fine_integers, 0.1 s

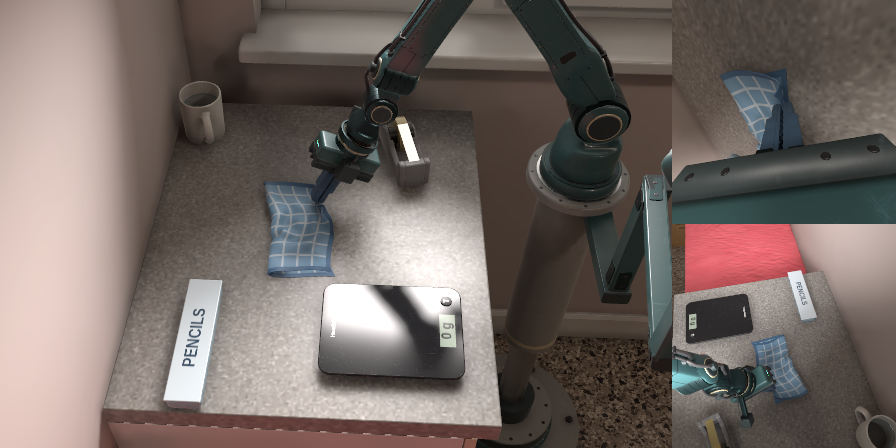R 455 43 884, 46 8 -88, -87 -16 -47, 2. Camera 371 1035 1909, 4 -67 -74, -100 -5 0
45488,4266,88403,-20995,17526,-4350,170

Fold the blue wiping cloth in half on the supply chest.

45288,4256,88403,-20996,17520,-4361,2170
